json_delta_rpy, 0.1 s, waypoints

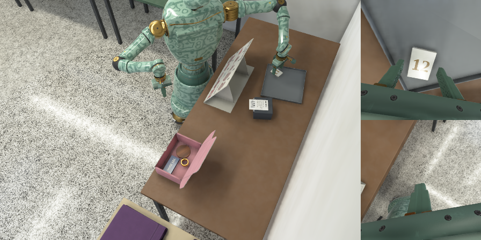R 447 -310 167, 25 0 -97, 0 -100 1, 0. L 401 482 36, 0 0 -100, 44 -90 0, 68. Base. Camera 1593 -415 1715, -52 8 -85, 27 96 -7

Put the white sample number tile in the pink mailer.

{"right": {"position": {"x": -0.5, "y": 0.1, "z": 0.5}}, "left": {"position": {"x": -0.3, "y": 0.5, "z": -17.1}, "rotation": {"roll": -0.2, "pitch": 0.2, "yaw": 0.3}}, "base": {"forward": -0.2, "left": 0.3, "turn_left": 0.0}}
